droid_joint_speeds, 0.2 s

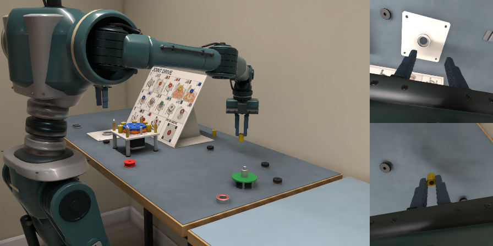R joints 82 21 -97 51 -90 77 -9, 606 -190 80, 0 0 -100, 64 -77 0, 17. L joints 71 78 -80 113 83 -84 26, 386 370 132, 0 0 -100, 17 98 0, 56. Torso joints 483. Base. Camera -480 -1050 455, 67 71 -24, 73 -69 0

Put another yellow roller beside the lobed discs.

[0.18, 0.24, 0.01, 0.78, -0.02, 0.13, 0.59, 0.90, 0.00, 0.00, 0.00, 0.00, 0.00, 0.00, 0.00, 0.49, 0.000, 0.000, 0.000, 0.00]
